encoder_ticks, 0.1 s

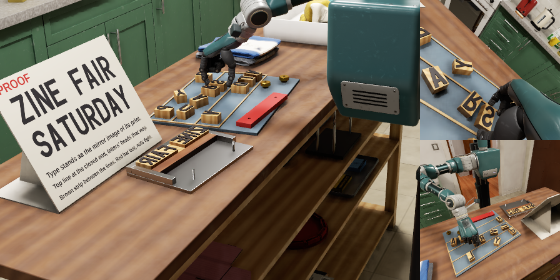R joints 97 71 -113 104 65 -43 39, 562 -304 32, 0 0 -100, 99 13 0, 29, tips 15 17 124, 15 77 125, 6 44 74, -10 40 66, -22 39 60. Torso joints 666. Base. Camera -291 1236 664, 45 -79 -41, -88 -48 -5
3157,2854,766,3234,2789,1564,2488,29,15,17,124,15,77,125,6,44,74,-10,40,66,-22,39,60,666,0,0,2048

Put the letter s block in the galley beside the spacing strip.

3157,2854,766,3234,2789,1564,2488,24,15,22,124,15,72,125,6,44,74,-10,40,66,-21,39,60,666,0,0,2048
